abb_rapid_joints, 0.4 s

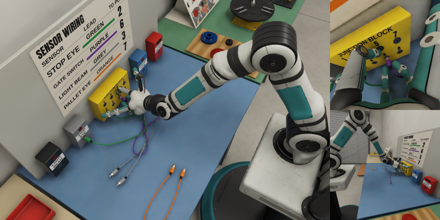R joints -17 26 121 37 -35 146, 708 112 67, 89 -8 -44, -45 -18 -88, 39, tips 0 -27 146, 113 -37 129, 16 23 147, -16 22 147, -113 -37 129. Torso joints 552. Base. Camera 207 618 958, 30 -49 -82, -86 -51 -1
MoveAbsJ [-17.3,26.4,120.9,36.7,-35.1,146.1], vmax, fine, tool0;
g_MoveTo 39.0;
Set_thumb [0.0,-26.9,145.7];
Set_index [112.6,-36.5,129.2];
Set_middle [16.0,22.8,146.8];
Set_ring [-16.4,22.4,146.7];
Set_little [-112.7,-36.9,129.0];
Set_torso [551.6];
Set_base [0.0,0.0,0.0];

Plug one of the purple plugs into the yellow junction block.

MoveAbsJ [-17.2,27.9,120.4,36.8,-35.9,146.1], vmax, fine, tool0;
g_MoveTo 51.8;
Set_thumb [0.0,-45.8,151.6];
Set_index [113.1,-36.8,128.5];
Set_middle [16.0,22.5,146.8];
Set_ring [-16.1,23.1,147.5];
Set_little [-112.2,-36.7,129.3];
